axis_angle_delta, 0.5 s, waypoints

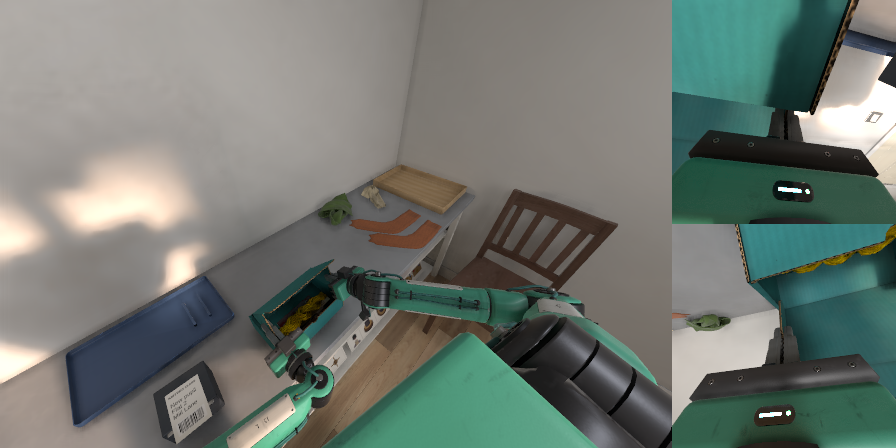R 560 -291 150, 85 20 -49, -21 98 2, 2. L 515 -60 130, 96 27 4, -27 96 -3, 2. Base. Camera 126 -48 765, 67 -41 -62, -53 -85 0

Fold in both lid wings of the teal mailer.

right position: 0.0 0.1 0.0; rotation: -0.45 0.89 0.05 0.7; gripper: 5.6
left position: 0.0 0.0 -0.2; rotation: -0.06 0.94 0.35 0.5; gripper: 0.0
base: 0.0 0.0 0.0
